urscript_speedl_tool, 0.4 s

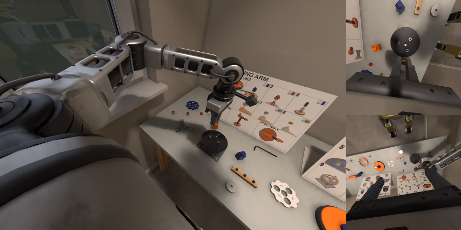R 211 -81 134, 0 100 0, -75 0 66, 110. L 172 355 312, 4 100 -4, -71 0 -71, 14. Base. Head 41 46. Camera 533, 0 72 70, 100 0 0

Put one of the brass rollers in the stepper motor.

speedl(in_tool([0.000, 0.000, 0.000, 0.00, 0.00, 0.00]), a=5) # right
rq_move(0) # right
speedl(in_tool([0.000, 0.000, 0.000, 0.00, 0.00, 0.00]), a=5) # left
rq_move(255) # left
set_base([-0.022, 0.000, 0.002])
set_head([0.00, 0.00])
